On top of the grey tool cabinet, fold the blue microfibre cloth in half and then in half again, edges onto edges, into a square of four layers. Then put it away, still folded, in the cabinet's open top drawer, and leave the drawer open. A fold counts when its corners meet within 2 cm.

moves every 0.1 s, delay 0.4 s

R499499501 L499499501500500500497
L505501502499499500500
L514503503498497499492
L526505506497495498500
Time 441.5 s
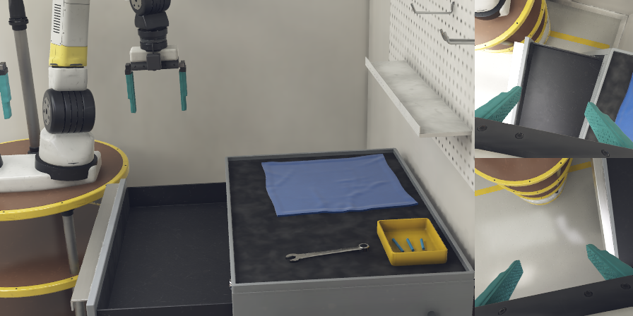C521 R355625652500600500600500503110e307563726 L445642708500600500600500503110e390559775

L538507507496493498486
L544509508495492498500
L547511509494491497480
L548510509494491496500
L548509509494491496494
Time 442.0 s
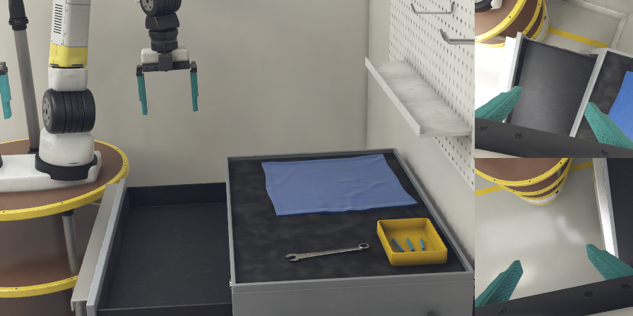C521 R355625652500600500600500503110e307563726 L457644710502600496599499510110e392558771

L548510509494491497500
L548510509494490497495
L548510509494490496500
L549510509494491496494
L549509509494491496500
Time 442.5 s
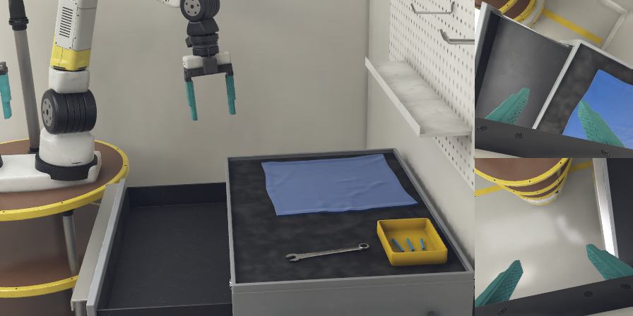C521 R355625652500600500600500503110e307563726 L483650714508599486596496527084e401560760

L548509509494491497494
L548509509494491497500
L549510509494491496494
L548510509494490496500
L548509509494490496494
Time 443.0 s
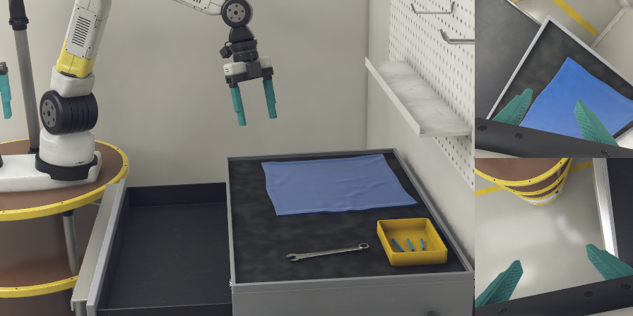C521 R355625652500600500600500503110e307563726 L511656720516596478589495545067e416565746

L549509509493491496500
L548510509493491497494
L548510508494491497500
L548509508494491496494
L548509509494490496500
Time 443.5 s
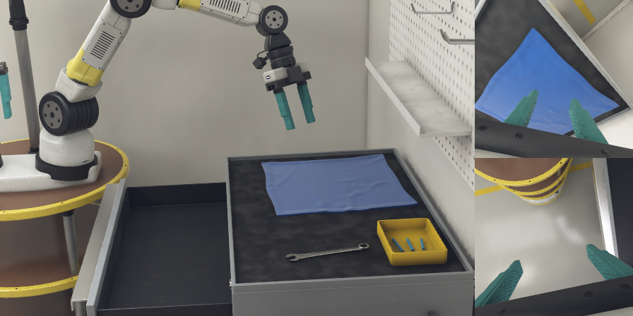C521 R355625652500600500600500503110e307563726 L538662725526592472580495560055e435577740

L549510509493490496500
L547514508494493497500
L543520508496496498500
L535522506
L527521505499499499500
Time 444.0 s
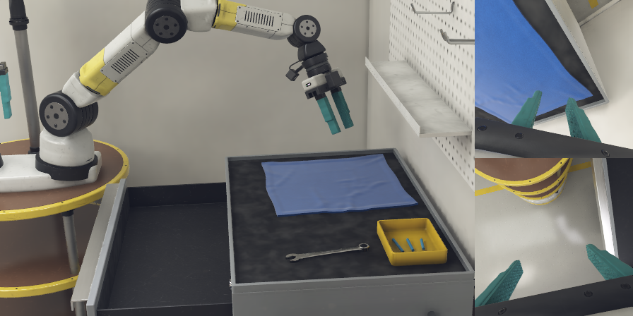C521 R355625652500600500600500503110e307563726 L565668730536587468568499574043e454595742

L516514503
hold
L500499501
hold
L499499501
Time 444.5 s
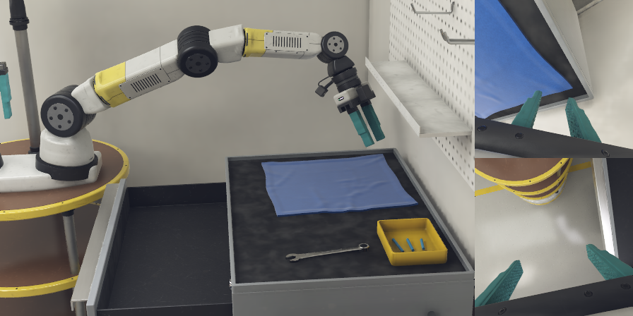C521 R356625652500600500600500503110e307563726 L583679734539586467565500576043e469618749

hold
hold
L498497501
hold
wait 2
L499509500
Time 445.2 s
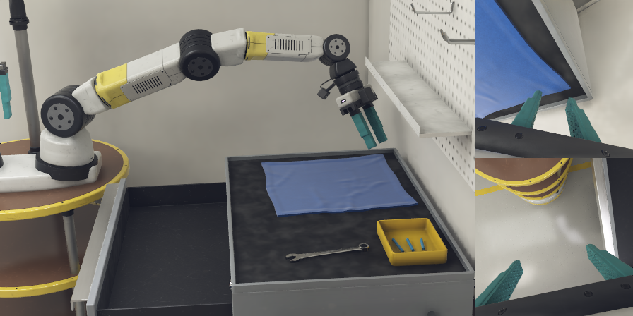C521 R355625652500600500600500503110e307563726 L583679734539586467565500576043e468618750

L500519499499500499500
L501520498
L500515499499500499500
L499508500
L499502500500500499497
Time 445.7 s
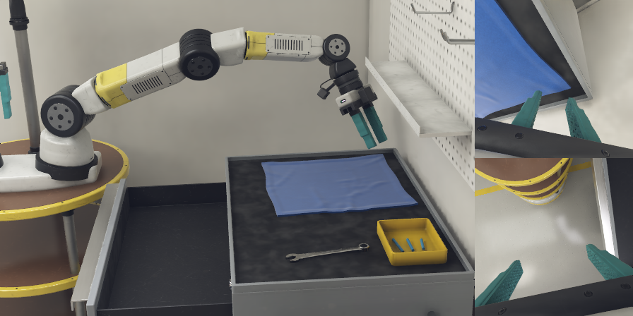C521 R355625652500600500600500503110e307563726 L583682733539586467565500576043e469618749

hold
L499502501500500500490
L499502501500500501490
L499502501500500500490
L499502501500500500490
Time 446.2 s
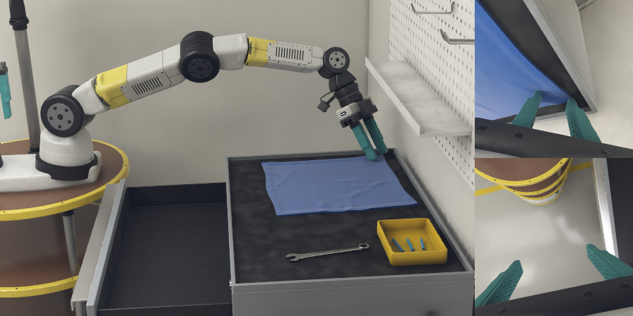C521 R355625652500600500600500503110e307563726 L584687733541585466565500576043e469619749

L498502501500500500497
hold
hold
hold
L499502502501500501490
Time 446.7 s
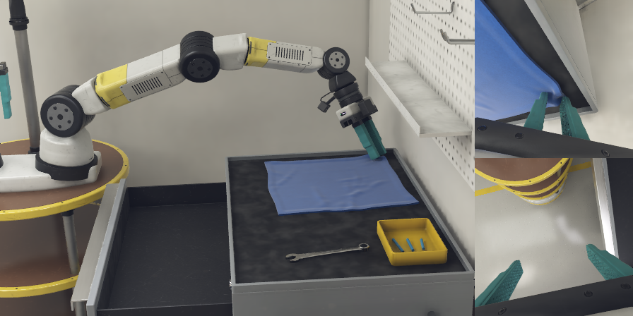C521 R355625652500600500600500503110e307563726 L584687732541584465565500576021e469619749

L499502502501500501490
L499502502500500500494
L498502502500500500494
L499502502500500500494
hold
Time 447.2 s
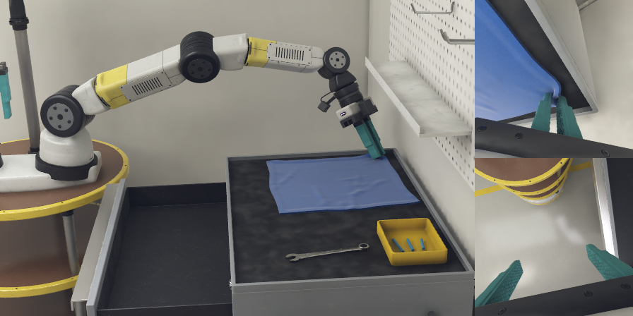C521 R355625652500600500600500503110e307563726 L584687732540585466565500576012e469619749

L499502502500500500495
hold
hold
hold
hold
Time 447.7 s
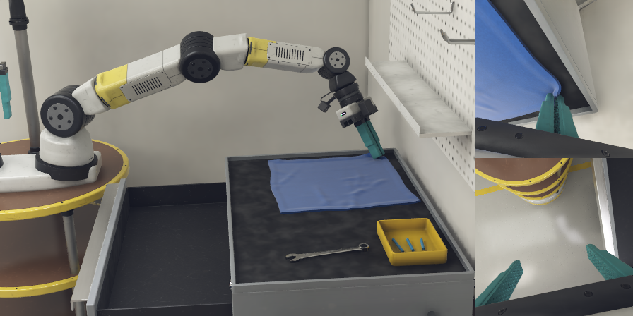C521 R355625652500600500600500503110e307563726 L584687732541584465565500576004e469619749

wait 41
L493491501502501501500
L487478501504503501500
L480466500506504500500
L473462500508506500500e480467484
L469465499511509499500
L468473499514511499500
L465478500515512499500
L463481500514512498500
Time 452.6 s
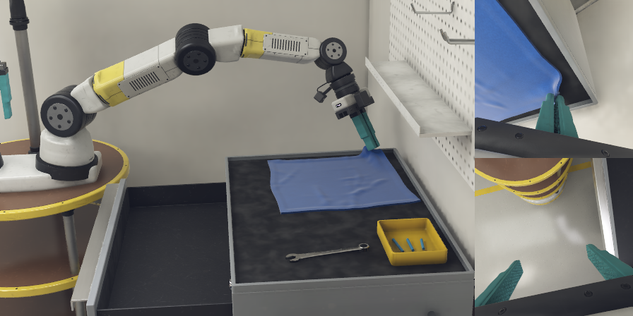C521 R355625652500600500600500503110e307563726 L578677732539587469569495573004e462607744

L461484500514512496500
L459488500514512495500
L458492500513513495500
L458496500513513495500
L457502499513513494500
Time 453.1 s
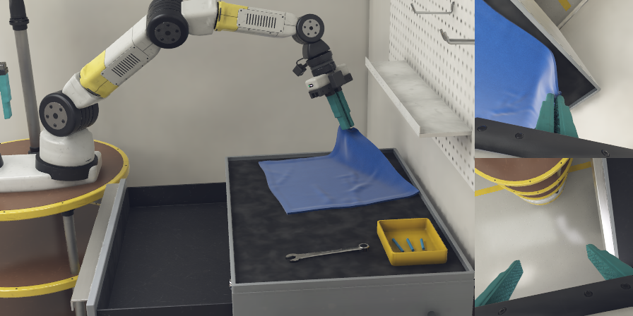C521 R355625652500600500600500503110e307563726 L559664731537591483581477553004e444587736

L458507499512512493500
L462509500510511494500
L468508500508510495500
L481505500505506497500
hold
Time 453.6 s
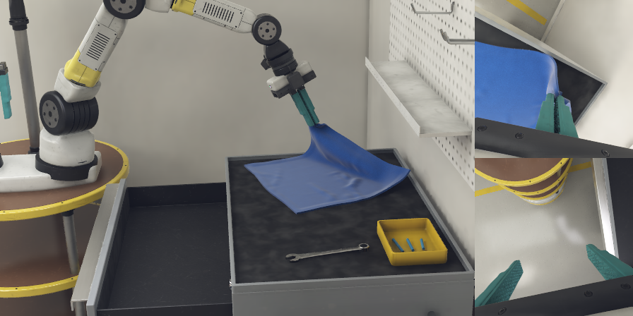C521 R355625652500600500600500503110e307563726 L536663729545589496587457524004e421570737

hold
L499499501
hold
hold
hold
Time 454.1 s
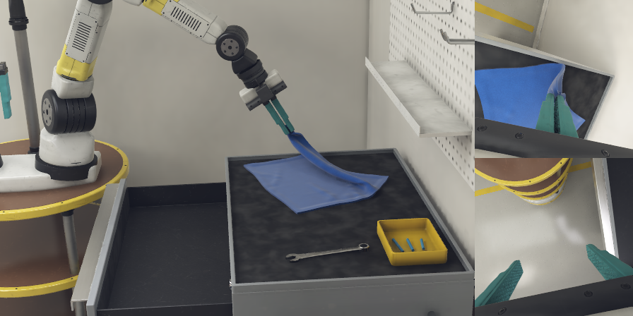C521 R356625652500600500600500503110e307563726 L526666729550587499586450509004e414566740

L491493505501502498500
L481488507503504497500
L473490507504505496500
L470498505504505497500
L473513500502504498500
L477526496
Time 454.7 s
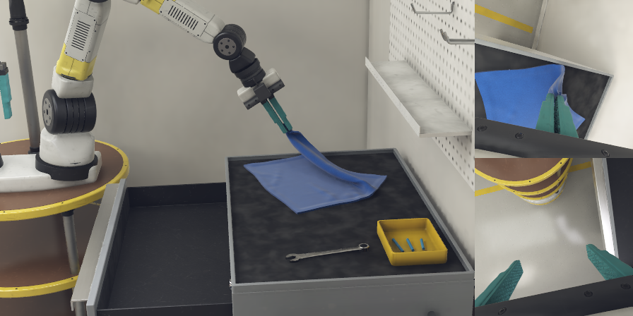C521 R356625652500600500600500503110e307563726 L523664730551586499586449507004e412565741

L483529496
L488524497
L493514499
hold
hold
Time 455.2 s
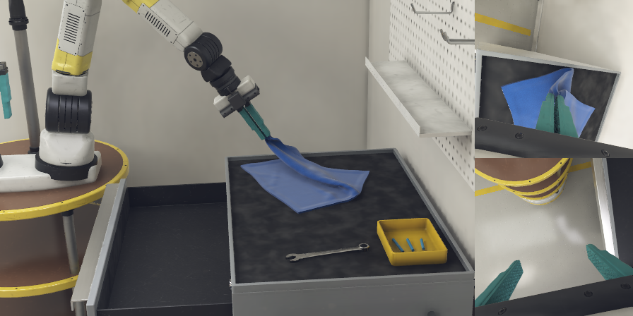C521 R356625652500600500600500503110e307563725 L509672729555584499584445499004e404561748

hold
L497507502
L496514502
L496516503
L497514503500500500522
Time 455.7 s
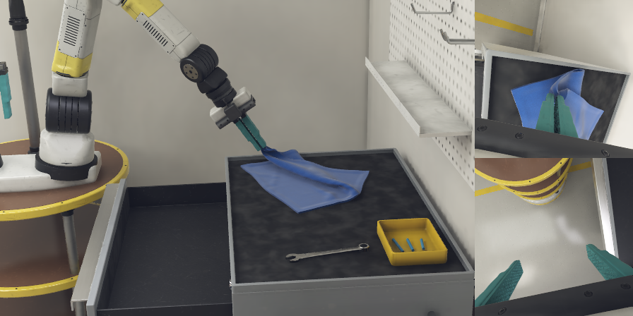C521 R355625652500600500600500503110e307563726 L507676729555584500584445499004e405562745

L497508502
hold
hold
hold
hold
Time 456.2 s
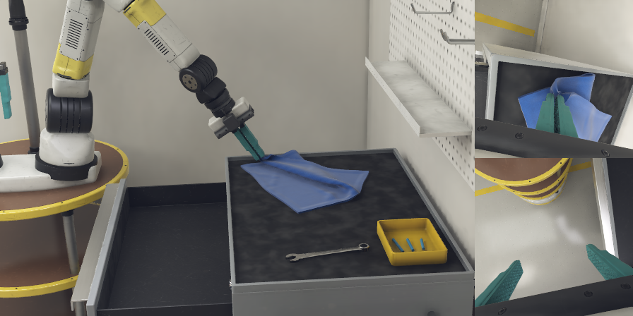C521 R355625652500600500600500503110e307563726 L506683729554584500584446499004e408564740

hold
hold
L497488501
L496477501499500500504
L504475497497498502500
L515479493494495505506
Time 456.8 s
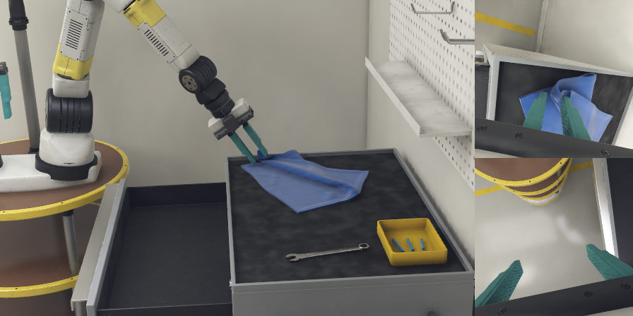C521 R355625652500600500600500503110e307563726 L506683729554584500584446499026e408564740

L523487491492494507500
R499500501 L527495489491494508500e523511481
L531498487490494508500
L534498485488493509500
L537497486487492509505
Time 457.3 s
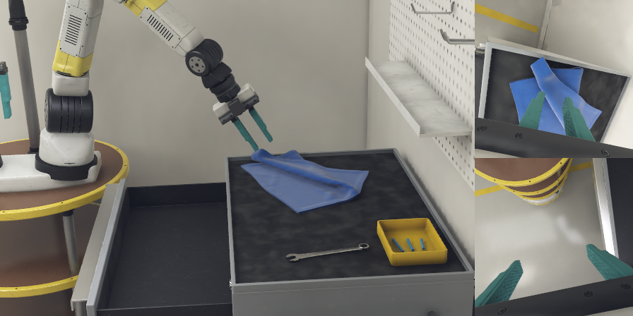C521 R355625652500600500600500503110e307563726 L510673727550586497586450507032e406562748

L538497485487492509500
L538497484488492509500
L538497484488491509500
L538497485487491510504
L538497486487492510500
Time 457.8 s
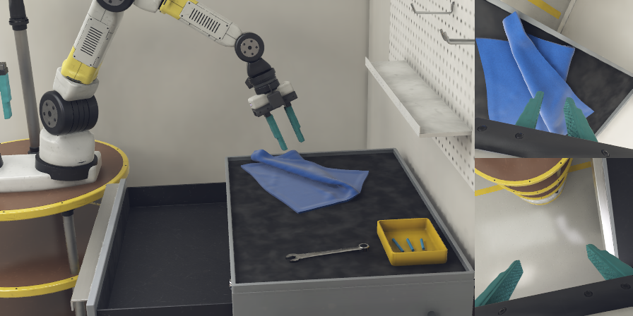C521 R355625652500600500600500503110e307563726 L531672719535592482591471530037e427573737

L538501485489493508500
L540508485493495505500
L537513487496497502500
L530515490
L521512493
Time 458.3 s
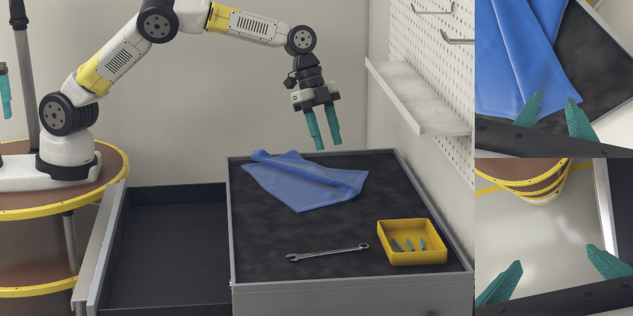C521 R355625652500600500600500503110e307563726 L553672710522592466588496547041e452595735

L509505497499500499500
L501500500
hold
hold
hold
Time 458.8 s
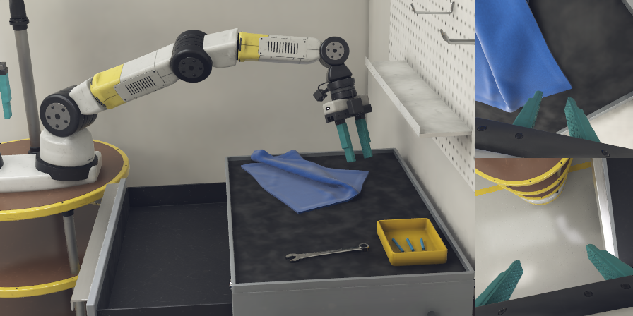C521 R356625652500600500600500503110e307563726 L568678705520591464587500549041e465615738

L498510501499502499500
L498520501498504499500
L499521500498505499500
L499517501498504499500
L498509501
L498502501
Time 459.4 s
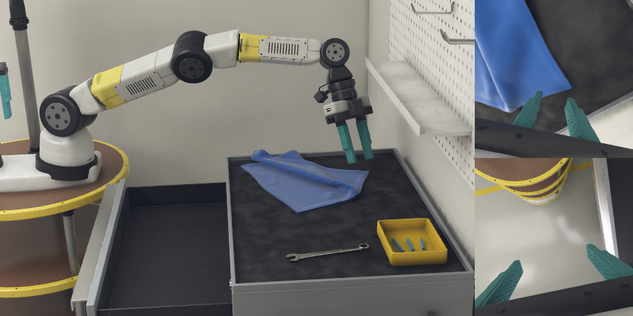C521 R355625652500600500600500503110e307563726 L567682705521590462588500548041e466617738

hold
L498501501500500500490
L498501501500500500490
L499502501500500500490
hold
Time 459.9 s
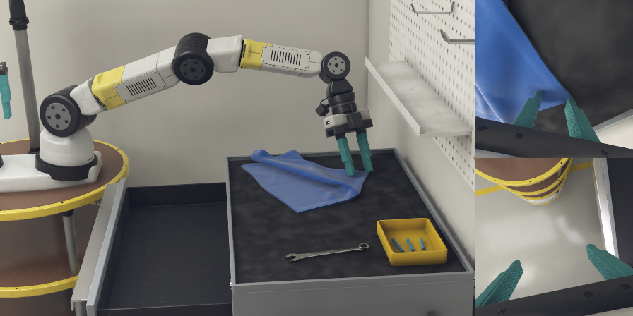C521 R355625652500600500600500503110e307563726 L568687705520589459590500544041e467618739

L499501501501500500490
hold
L498501501500500500500
hold
hold
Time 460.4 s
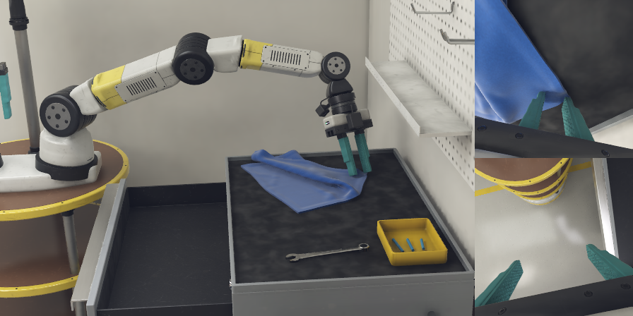C521 R355625652500600500600500503110e307563726 L568687705520589459590500543024e467618739

hold
L499502501500500500490
L499502501500500500490
L498501501500500500490
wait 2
L499501501501500501494
L499502501501500501494
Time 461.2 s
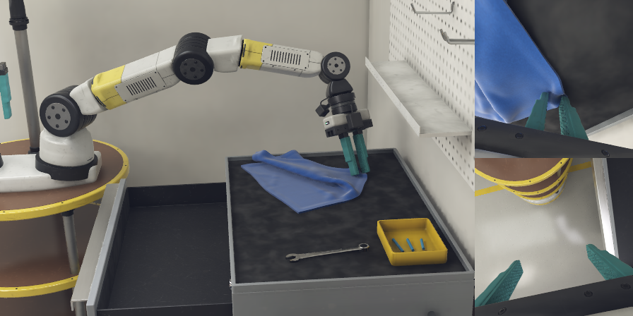C521 R355625652500600500600500503110e307563726 L568687705520589459590500543021e466617739

L499501501500500500494
hold
hold
hold
L498501501500500500490
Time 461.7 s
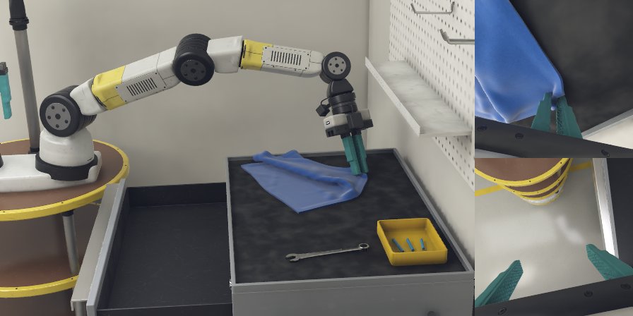C521 R355625652500600500600500503110e307563726 L568687705519589459590500543005e467618739

hold
hold
hold
hold
L496492499502498500500
